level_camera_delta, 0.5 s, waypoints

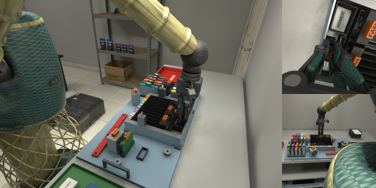R 166 404 545, -1 100 1, -90 -2 43, 11. Base. Camera 1372, 0 51 86, 100 1 0

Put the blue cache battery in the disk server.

R500496499499500501489 B500500500
